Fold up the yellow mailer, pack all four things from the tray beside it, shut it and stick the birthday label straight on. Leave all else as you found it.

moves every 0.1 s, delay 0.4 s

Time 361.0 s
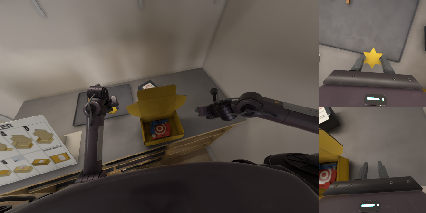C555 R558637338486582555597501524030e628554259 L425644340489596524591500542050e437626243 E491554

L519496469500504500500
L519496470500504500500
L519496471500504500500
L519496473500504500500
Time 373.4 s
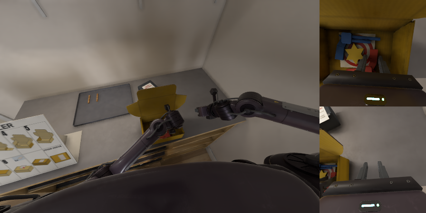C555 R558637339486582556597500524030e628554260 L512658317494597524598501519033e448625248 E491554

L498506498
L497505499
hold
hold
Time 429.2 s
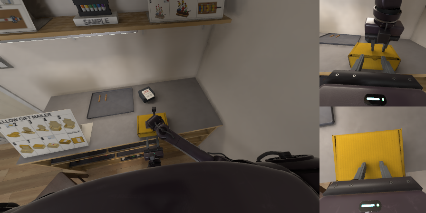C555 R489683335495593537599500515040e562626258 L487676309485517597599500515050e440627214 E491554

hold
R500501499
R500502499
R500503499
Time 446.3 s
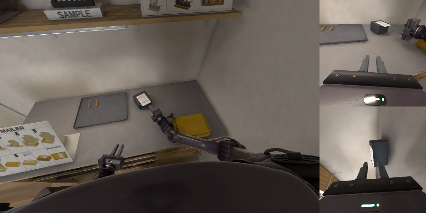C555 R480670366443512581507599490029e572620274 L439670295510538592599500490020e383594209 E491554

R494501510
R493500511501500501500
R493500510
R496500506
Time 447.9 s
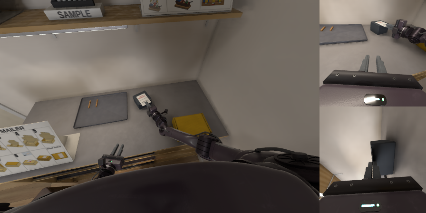C555 R471671379443505582503600496000e552619279 L439670295510537592599500490020e383594209 E491554

R501499499
R502497499
R501496499
R501494499 L501499499
R501494499
R501494499
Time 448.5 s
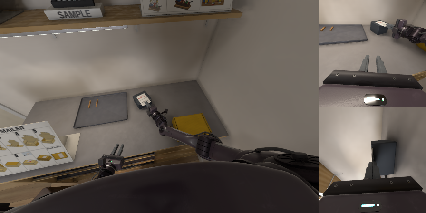C555 R471671379443505582503600496000e552619279 L439670295510538592599500490020e383594209 E491554

R502494498
R502494498
R501494498
R501495499
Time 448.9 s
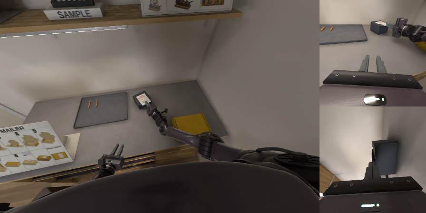C555 R471669378443505582503600496000e554619279 L439670295510538592599500490020e383594209 E491554

R501497499
hold
hold
hold
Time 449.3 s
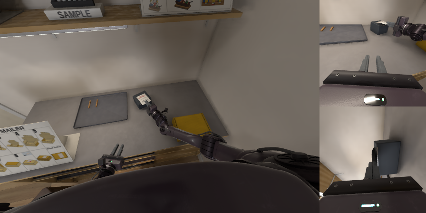C555 R471667378443505582503600496000e557619279 L439670295510537592599500490020e383594209 E491554

hold
hold
R501498500
hold
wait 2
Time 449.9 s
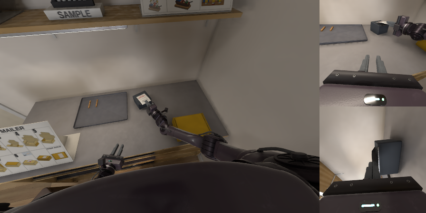C555 R472667378443505582503600496000e557619279 L439670295510538592599500490020e383594209 E491554

R501493499
R502487498
R503486498
R503486498
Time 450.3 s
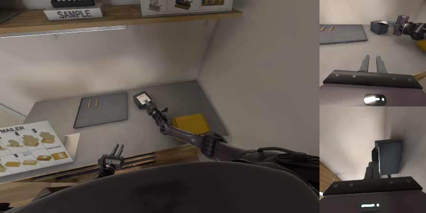C555 R472667378443505582503600496000e557619279 L439670295510538592599500490020e383594209 E491554

R502485498
R501485497
R502486497
R504486496
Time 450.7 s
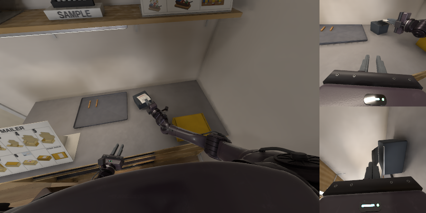C555 R472662378443505582503600496000e561619280 L439670295510537592599500490020e383594209 E491554

R511487493500501500500
R516489489500503500500
R518491487501504500500
R518490487501503501500
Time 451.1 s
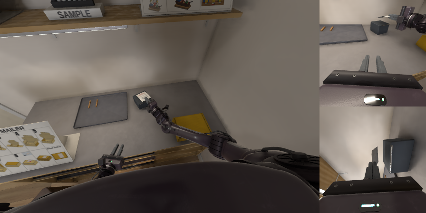C555 R472656377443505582503600496000e566618280 L439670295510538592599500490020e383594209 E491554

R519490488500503500500e519497495
R520490489500504500500
R520491488500503500500
R518491489500503501500
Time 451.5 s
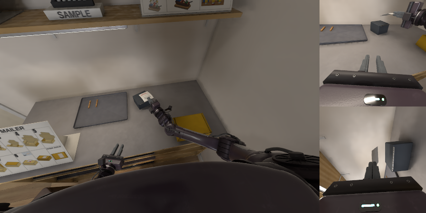C555 R479651373447505585503600496000e573618277 L439670295510537592599500490020e383594209 E491554

R511493494
R504498498501501500500
hold
R500500499
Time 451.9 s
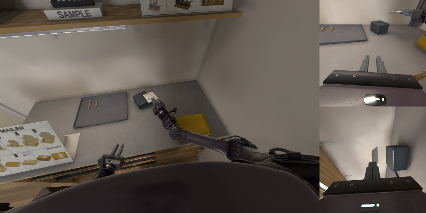C555 R488647367451506587503600495000e583616273 L439670295510538592599500490020e383594209 E491554

R503499498 L502499500500500500496
R516501491500502500500 L511496504499503501500
R529502485500503500500 L521493510498506501500
R535503482500504500500 L525492512498507502500
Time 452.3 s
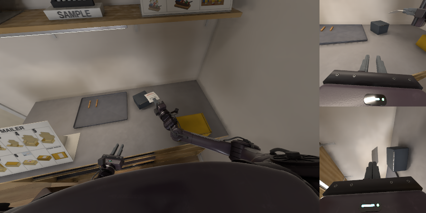C555 R489647367452505588503600496000e584616272 L439670295510538592599500490020e383594209 E491554

R536502483500504501500 L525492512498507502500
R535502483500504501500 L525492512497507501496
R534502482501504500500 L525492512497507501500
R534502482501504500500 L524492512497508502497
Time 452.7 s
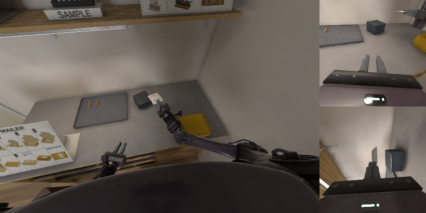C555 R499648362456506590503600495000e591614268 L446668299515540590599501483016e383595211 E491554

R534502482500504500500 L524493511497508502500
R534503482500504500500e518487490 L524493511498507501497
R534504481500504500500 L524492511498507501500
R534504482501504500500 L524492511497507502497
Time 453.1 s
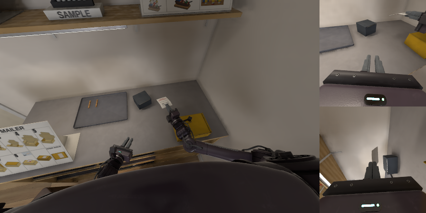C555 R514649354461505592502600495000e600610261 L457665305524544586596503472009e383596215 E491554

R534502482501504500500 L523492510497507502500
R535501483500504500500 L523492511498507501500
R533502484500504500500 L522493510498507501500
R520501490 L514495506
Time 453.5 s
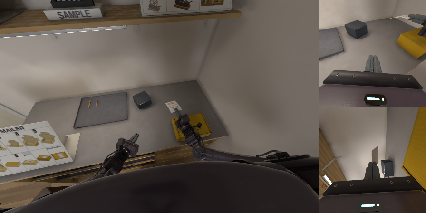C555 R529651347467505594502600495000e608605256 L467662311532548582592504462000e384599219 E491554

hold
hold
hold
hold
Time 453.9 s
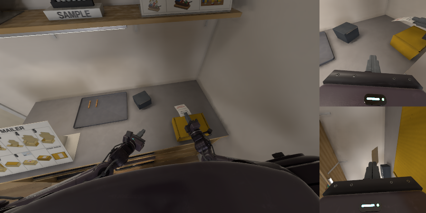C555 R542652341471506596502600495000e613599252 L476659315538551577589504454000e386602224 E491554

hold
R499500499
hold
hold
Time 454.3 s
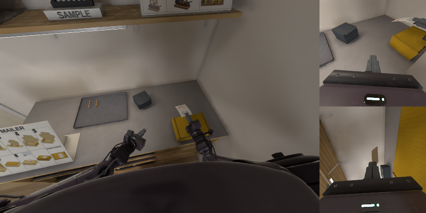C555 R542652341471505596502600495000e613600252 L476659315538551577589504454000e386602224 E491554

hold
R504501496500501500500 L512500504499503501500
R509503492 L525500510497506501500
R511504491500501500500 L530498513497507501500
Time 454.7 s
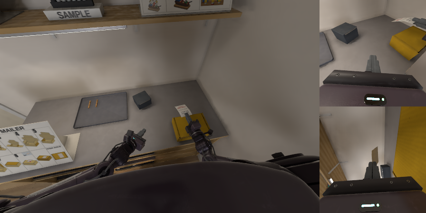C555 R542652341471505596502600495000e613600252 L476659315538551577589504454000e386602224 E491554

R511503492 L529497512498507501500
R510503492500502500500 L529497512498507502500
R509503491 L529498512497507502500
R509503491 L529499512497507501500
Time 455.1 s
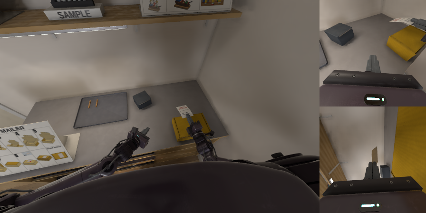C555 R545653338473506596502600495000e614599251 L484659319543554573585504448000e390606229 E491554

R510504491501501500500 L528499512497507501500
R510504491501502500500 L528499512498507501500
R510504490500502500500 L529498512498507501500
R509503490 L529498512497507502500
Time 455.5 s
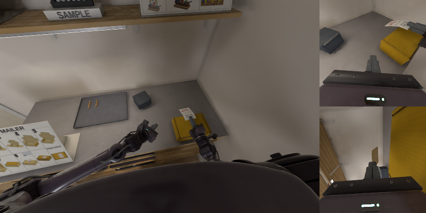C555 R549655335474506596502600495000e614598249 L497659325549558566579503439000e397611239 E491554

R509503491500501500500 L528498512497506502500
R509503491500502500500 L528498512498506501500
R509503491 L528498512498507501500
R509503491501501500500 L528497511497507501500
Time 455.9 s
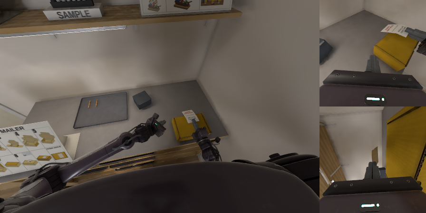C555 R554657331476505597501600495000e615597247 L510659331554561558572503431000e406614249 E491554

R509504491500501500500 L527497511497507501500
R509504491500502500500 L527497511498507501500
R509504492e499501492 L525498511498506502500
Re499501493 L515498506
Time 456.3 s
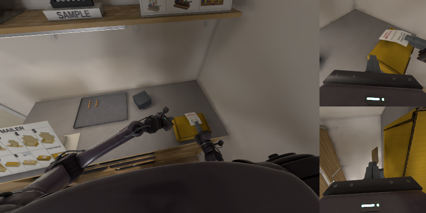C555 R558658328478505597501600495000e615597245 L522658336557564551566502425000e414615257 E491554

R500500497 L503498501500501500500
L498499498
hold
hold
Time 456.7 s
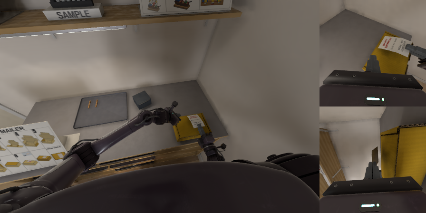C555 R562660325480505598501600495000e615597243 L533658341560567543558500419000e425613267 E491554

hold
R500502499
R499504499e497504495
R499505499e496505493
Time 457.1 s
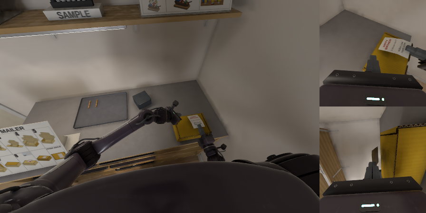C555 R562660325480505598501600495000e615597242 L533657341560567543558500419000e427613268 E491554

R499505498e496505494
R499505498
R499504498
R499504498498501499500
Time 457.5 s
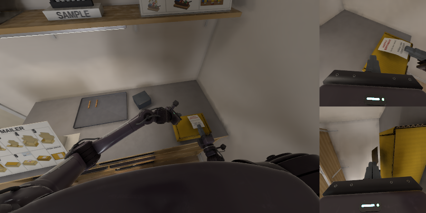C555 R561662325480505598501600495000e614598240 L533657341560567543558500419000e426613268 E491554

R499505498496500499500
R500505498495500499500
R500504498495500499500
R499504497495500499500
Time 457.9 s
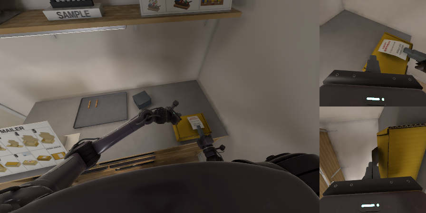C555 R561664324481506598501600494000e613600239 L533657341560567543558500419000e426613268 E491554

R499505497495500499500
R500505497495500499500
R499504498495500499500
R499502498
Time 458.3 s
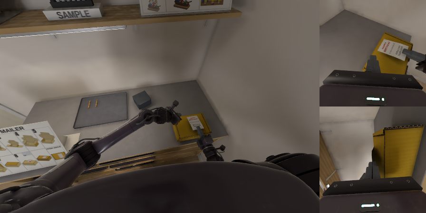C555 R561667324481514597503599486000e615597240 L533657341560567543558500419000e426613268 E491554

hold
hold
L511503500
L523507501
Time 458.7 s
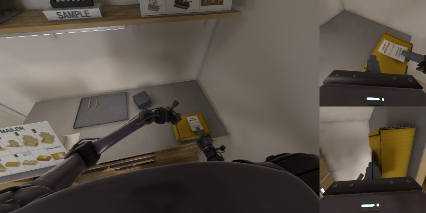C555 R561669323481520596504598480000e616596240 L533657341560567543558500419000e426613268 E491554

R500500499 L527508502e527501506
L525508503500500500500e526500505
L525509502e526498505
L525508502e527497506
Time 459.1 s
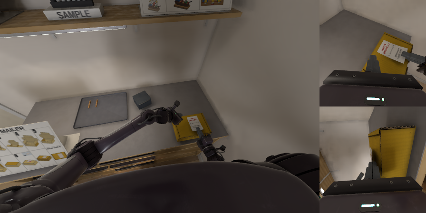C555 R562669323481521596504598480000e616596240 L539659342561567543558500419000e431613269 E491554

L525508501
L524508501
L517507501
L509507500
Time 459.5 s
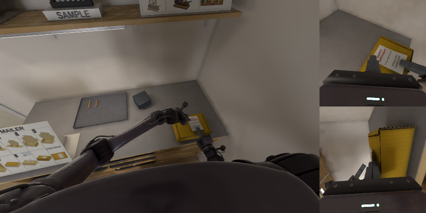C555 R562669323481521596504598480000e616596240 L550664343561567543558500418000e442613271 E491554

L505507500
L505505500
L503503500
L500503499
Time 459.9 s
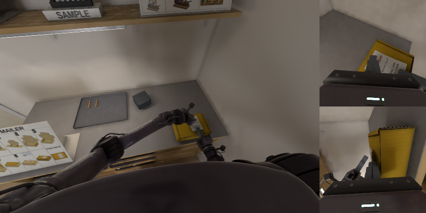C555 R561669323481521596504598480000e615596240 L557667344560567543558500419000e450611273 E491554

L498504499
L498505499
L498506499
L498508499
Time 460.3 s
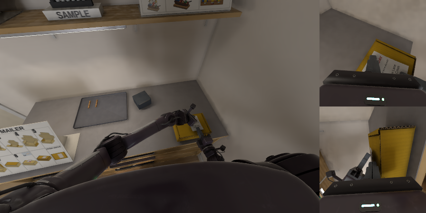C555 R561669323481521596504598480000e615596240 L560669345561567543558500419000e453610273 E491554

hold
hold
hold
R499498499500500500514
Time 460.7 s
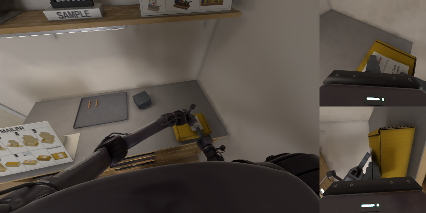C555 R562669323481520596504598480000e616596241 L560669345561566543558500418000e454610274 E491554

R499498499500500500509
hold
hold
hold
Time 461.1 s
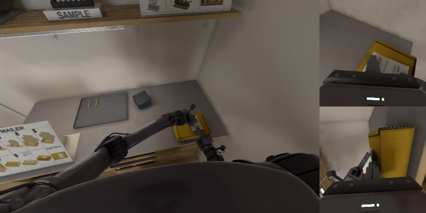C555 R562669324481520596504598480000e616596241 L560670345562566544558500418000e454610274 E491554

hold
hold
hold
hold
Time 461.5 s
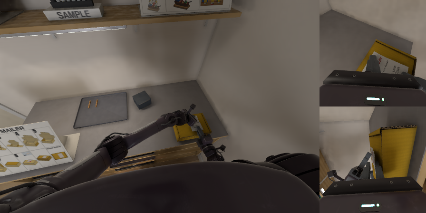C555 R561669324481520596504598480008e616596241 L560670346562566544558500418000e454610274 E491554

hold
R501499496
R501498492
R501498490
R502499491
R502499491
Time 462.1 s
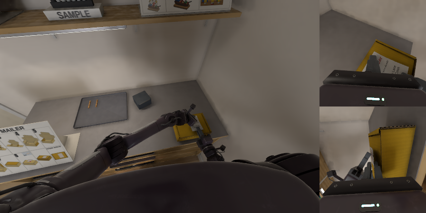C555 R562669323481521596504598480008e616595241 L560670346562566544558500418000e454610274 E491554

R501499491
R500499490
R501499490
R502500489501500500500
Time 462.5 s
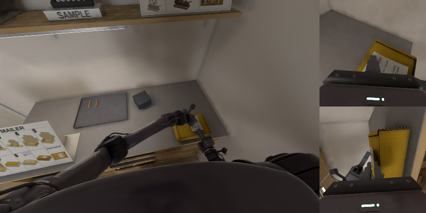C555 R563668319481521596504598480008e617594240 L560670346562566544558500418000e454610274 E491554

R503502487502500500500
R503503487502500500500
R503503487502500500500
R502503491
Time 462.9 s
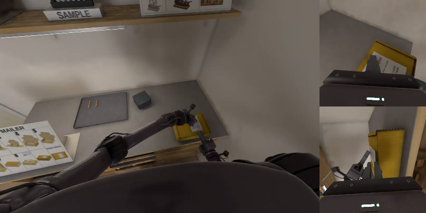C555 R563668315481520596504598480008e617594239 L560670346562566544558500418000e454610274 E491554

hold
hold
hold
hold
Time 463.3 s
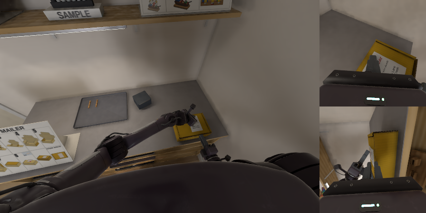C555 R565669310481517597504598483008e616595236 L560670346562566544558500418000e454610274 E491554

hold
R499499500
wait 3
R499506499501500501500
R500511499503500501500
R500513500504500501500
R499513501503500500500e487513489
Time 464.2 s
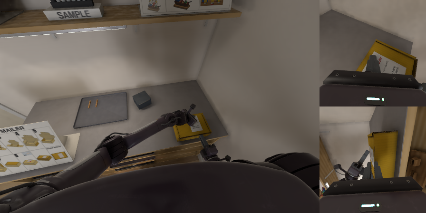C555 R565669310481517597504598483008e616595236 L560670346562566544558500418000e454610274 E491554

R499509502502500500500e490509489
R499504503e494505494
R499502505
R499502505501500500500
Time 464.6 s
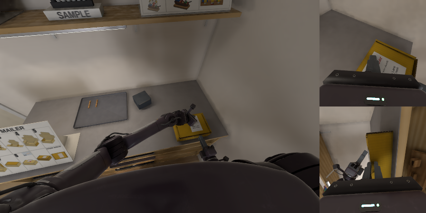C555 R565675311480513597502599488008e611601233 L560670346562566544558500418000e454610274 E491554

R499502506
R499503506
R499502504
hold
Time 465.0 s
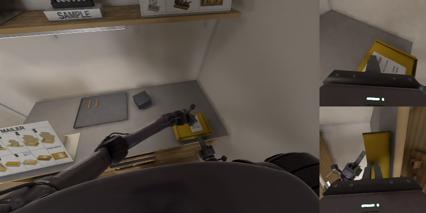C555 R565676312480511597502599489008e609603231 L560670346562566544558500418000e454610274 E491554

hold
L496503500
L495499502
L496498505
L498498505
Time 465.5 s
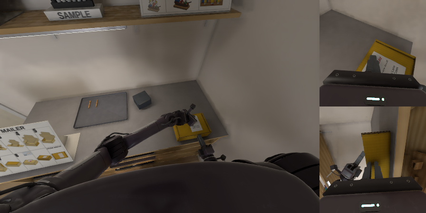C555 R564677314480510598502599490008e608604232 L560670346561566544558500418000e454610274 E491554

L499500502
L499502499
L498503498
L498504498
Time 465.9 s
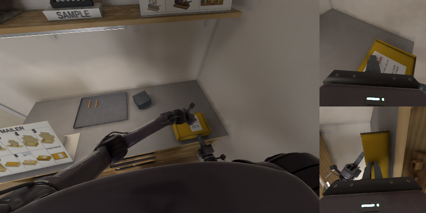C555 R564677314481511597502599489008e608604231 L559670347561567543558500419000e454610274 E491554

L499505496
L500505492
L500505489
L499505489
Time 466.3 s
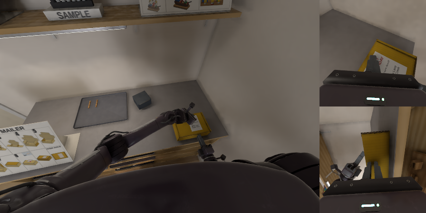C555 R564677314480511597502599489008e608604231 L559670348561566543558500419000e454609275 E491554

L499505490
L499505490
L499505489
L499506489e500505494
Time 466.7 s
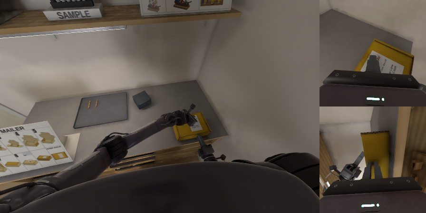C555 R564677314480511597502599489008e608604231 L560670345561566543558500418000e454610274 E491554

L499506489e501505494
L499506490e500504495
L499506490
L500506489
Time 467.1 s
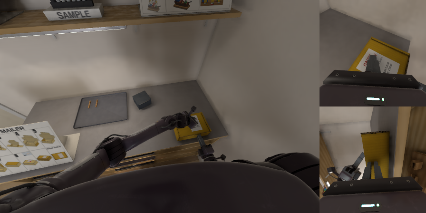C555 R564677314480511597502599489008e608604231 L561670340561566544558500418000e452612271 E491554

L499506490
L499505490
L499505490
L499506490
